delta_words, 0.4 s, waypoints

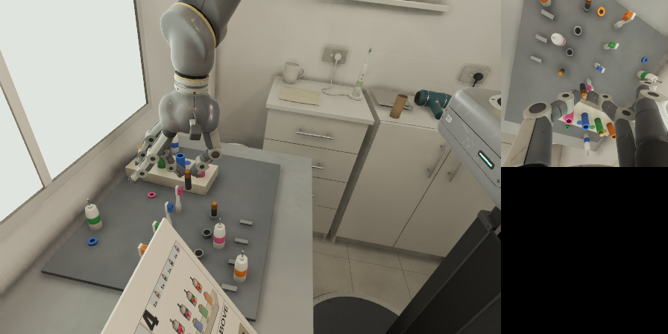R -101 370 497, -7 100 -1, -98 -7 -21, 8, tips 0 -18 175, 30 102 174, 0 14 178, -30 97 175. Base. Camera 523, 6 58 81, 100 -10 0

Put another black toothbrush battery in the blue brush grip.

R left 31 up 18 away 89 ccw 16 close 8t500509497i500505496m500486494r500498501 B500500500
